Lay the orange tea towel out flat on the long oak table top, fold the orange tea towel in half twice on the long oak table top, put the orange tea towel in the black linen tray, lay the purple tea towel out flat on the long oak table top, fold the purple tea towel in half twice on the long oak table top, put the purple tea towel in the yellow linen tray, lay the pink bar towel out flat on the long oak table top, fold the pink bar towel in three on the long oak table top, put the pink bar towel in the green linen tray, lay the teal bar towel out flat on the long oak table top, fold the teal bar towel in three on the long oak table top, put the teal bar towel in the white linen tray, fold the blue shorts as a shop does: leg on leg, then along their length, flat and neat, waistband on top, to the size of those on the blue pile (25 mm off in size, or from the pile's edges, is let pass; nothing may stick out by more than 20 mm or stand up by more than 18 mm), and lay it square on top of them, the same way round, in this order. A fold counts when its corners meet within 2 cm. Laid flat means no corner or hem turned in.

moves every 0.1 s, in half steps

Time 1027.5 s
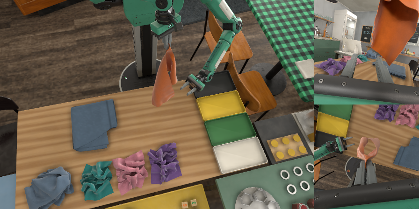C566 R518679389513598484422500438002e423608424 L551779391430475434431500573042e633760502

hold
hold
hold
L479496488500504500500e485514484
L460492476500506500500e473524471
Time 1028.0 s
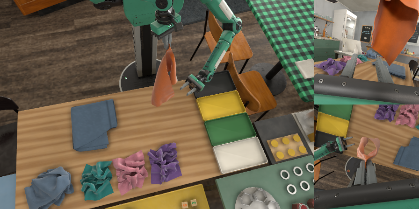C566 R518679389513598484422500438002e423608424 L549779390429474434432500573042e632761502

R496500500 L455490469500506500500
L457492470500506500500
L457492472500506500500
L459490472500506500500
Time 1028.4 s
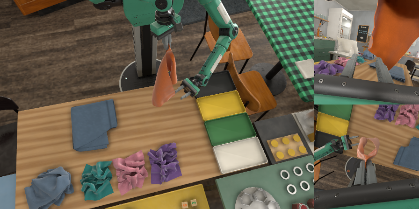C566 R518679389513598484422500438002e423608423 L540778383426474438436499577042e627765493

L461492472500506500500
L459494472500508500500
L459492472500508500500
L459490472500506498500
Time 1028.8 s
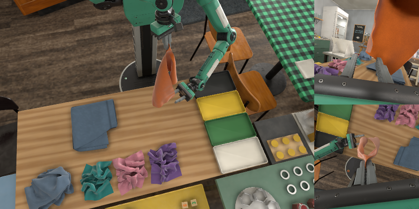C566 R518679389513598484422500438002e423608423 L532776376423474442440499580042e622766484

L459490472500506498500e481496452
L458490474500506500500e481494450
L459490472500506500500
L462492474500506500500
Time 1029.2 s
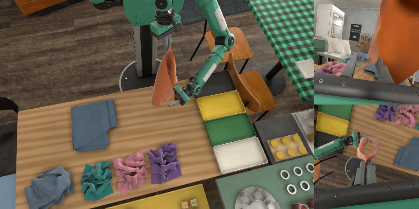C566 R518679389513598484422500438002e423608423 L523775370420474445444499583042e618765474

L477494486
L490496497
L500498502500500498500
hold
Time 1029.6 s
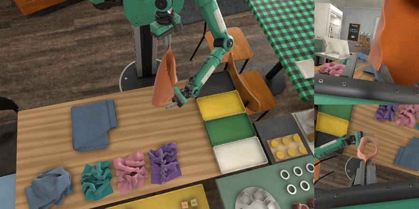C566 R518679389513598484422500438002e423608424 L520774368419474447445500583042e616765471

hold
hold
hold
hold
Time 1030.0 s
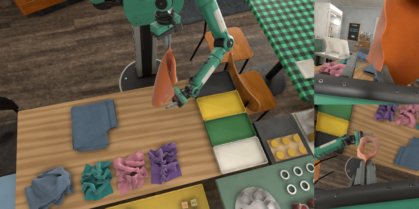C566 R518679389513598484422500438002e423608423 L520774368419474447445500583042e616765471

hold
hold
hold
hold
hold
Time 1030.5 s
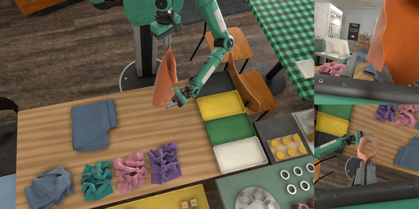C566 R518679389513598484422500438002e423608423 L520774368419474447445500583042e616765471

hold
hold
hold
hold
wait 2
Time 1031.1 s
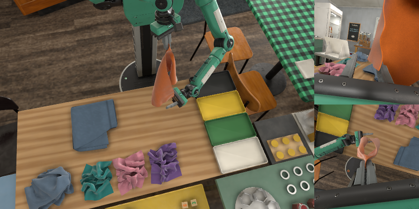C566 R518679389513598484422500438002e423608423 L520774368419474447445500583042e616765471

L509498511
L520500518
L524502522
L522502524
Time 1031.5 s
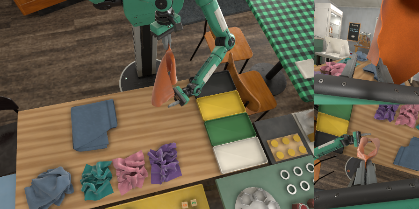C566 R518679389513598484422500438002e423608423 L523774370419474447445500583042e619765474

L524502526
L526502527
L524500524
L522498522
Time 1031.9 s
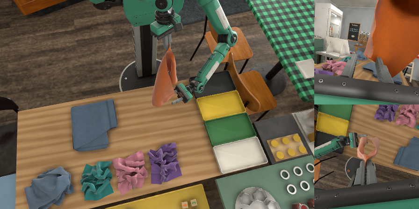C566 R518679389513598484422500438002e423608423 L529775376419474447445500583042e623764479

L513488513
L503478506
L500474502
L498474504
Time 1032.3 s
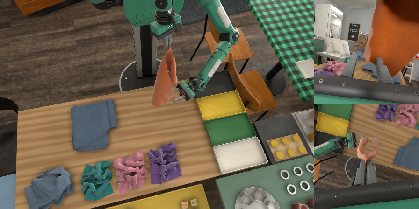C566 R518679389513598484422500438002e423608423 L531772377419474447445500583042e626762481

hold
L498494502
hold
hold
L500494504
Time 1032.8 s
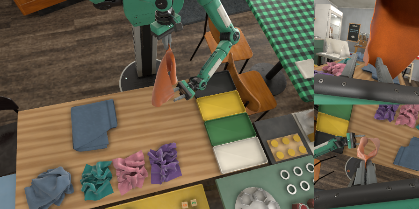C566 R518679389513598484422500438002e423608423 L531770377419474447445500583042e626762481

L502492504
L500494504
hold
hold
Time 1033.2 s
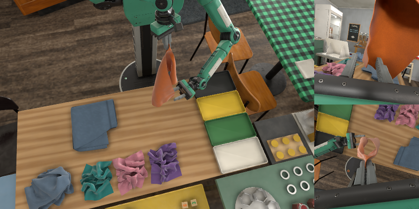C566 R518679389513598484422500438002e423608423 L531769378419474447445500583042e627761481

L500498502
L500498502500500500497e503494492
L500498502500500500508
hold
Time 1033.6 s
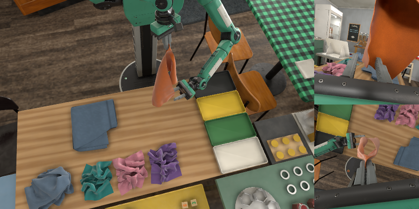C566 R518679389513598484422500438002e423608423 L531769378419474447445500583040e627761481

L498498502500500500497
hold
L498498502500500500497
hold
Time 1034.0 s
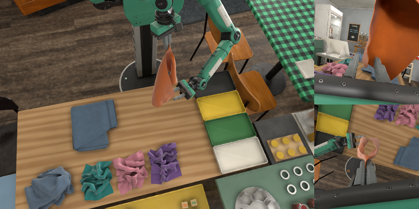C566 R518679389513598484422500438002e423608423 L531769378419474447445499583034e627761481

L500498502500500500497
hold
L498498502498500500497
hold
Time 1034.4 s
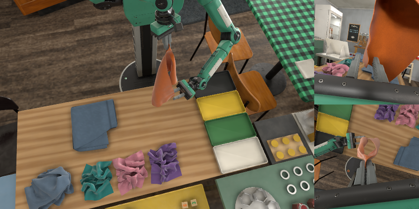C566 R518679389513598484422500438002e423608423 L531769378419474447445500584028e627761481

L498498502500500500497
hold
L500498502500500500497
hold
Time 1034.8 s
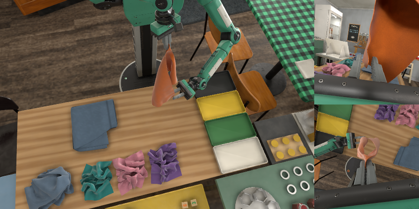C566 R518679389513598484422500438002e423608423 L531769378419474447445500584022e627761481

L500498502500500500497
hold
L498498502500500500497
hold
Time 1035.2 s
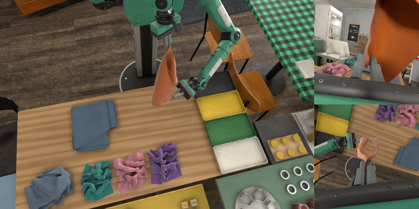C566 R518679389513598484422500438002e423608423 L531769378419474447445500584016e627761481

L498500502500500500497
hold
L498498502500500500497
hold
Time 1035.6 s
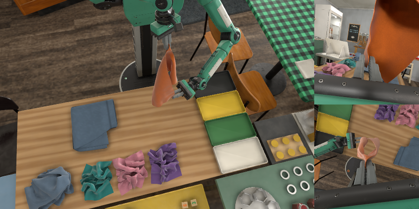C566 R518679389513598484422500438002e423608423 L531769378419474447445499584010e627761481

L498498502500500500497
hold
L500498502500500500497
hold
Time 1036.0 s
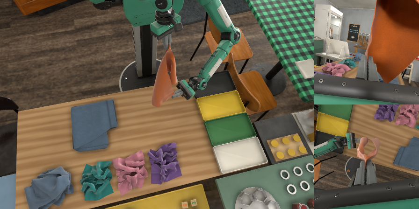C566 R518679389513598484422500438002e423608423 L531769378420474447445499584002e627761481

hold
hold
hold
L498498502498500498508
hold
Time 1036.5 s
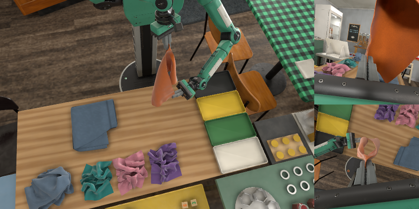C566 R518679389513598484422500438002e423608423 L531769378419474447445500584002e627761481

L498498502500500500504
hold
hold
hold
R492508503502488498500 L503488514503506490500
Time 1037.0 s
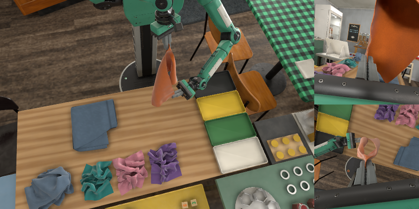C566 R518679389513598484422500437002e423608423 L531769378419475447445500584002e627761481

R485518505504474496500 L506478525508514483500
R482524502505468494500 L507476527510516479500
R482524500503468494500 L505476527510516477500
R482522502502470496500 L505476529508516477500
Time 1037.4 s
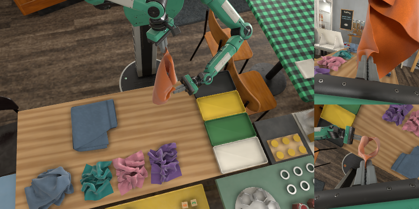C566 R515684389519598490439504421002e416614417 L533764383411492455455502589002e638747478

R483522504504470496500 L509476531508516479500
R484522502504468496500 L509476531510516479500
R482524502504468496500 L509476531510516479500
R482524502502468496500 L507476531508518477500
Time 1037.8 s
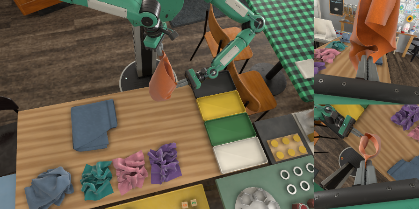C566 R512690389523597498459508409002e410622412 L535759390407509466466502594002e647729473

R481522504502468496500 L509476529508518477500
R483520504504468496500e482534480 L509476529510516479500
R481522504504470496500 L511476529510514479500e515406473
R463526504503476494500 L515470530511512475500e512394477
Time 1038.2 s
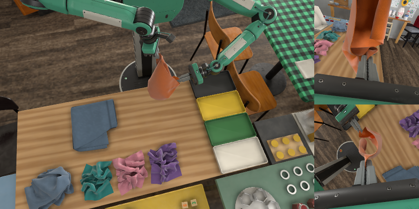C566 R508695389525597506481511402002e405630408 L538755395406526477476500597002e652710468

R443530506503484494500 L517464528511508471500e508384483
R433532511503486494500 L515462530513504469500
R433534511502486496500 L515464530513504471500
R435534510502486496500 L517466532513504471500
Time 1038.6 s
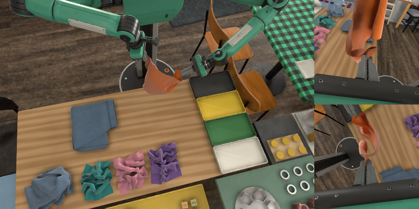C566 R494702391528595511492513401002e391638409 L542747401413547483478496598002e653685467

R437532510502486496500 L519464532513504471500
R439532510502488496500 L519462532513504469500
R439532512502488496500e446542523 L519462532513504469500e476400504
R438532514502486496500e447542525 L519464534513504471500e479420510
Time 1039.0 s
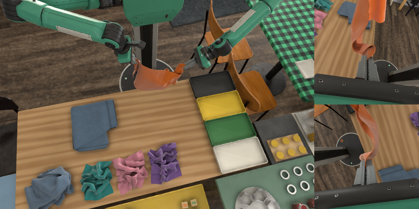C566 R481709393530594515502515401002e378649413 L546739408425566490479491597002e649661468

R438534514503486494500e447548527 L521464534513504471500e481430514
R438534514502486496500 L523462532513504469500e479438514
R437532510502486496500 L523462530513504469500e481448514
R439532510502486496500 L523464530513504471500e483456512
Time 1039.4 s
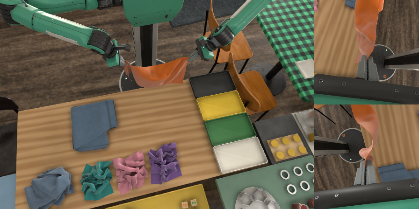C566 R468717395532593520513517402002e366659420 L552732414442581498478487597002e646648472

R439534510502486496500 L523464530513504471500e485464509
R439534512502486496500 L523462532513504471500e487472507
R443530512502488496500 L523464530513504473500e489478505
R465516509 L514476521508502483500e494488501
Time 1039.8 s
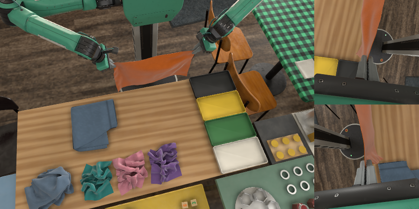C566 R455724397533591525522518404002e357670429 L557724420459591506477483596002e643641475

R487504505 Le496496496
hold
hold
hold
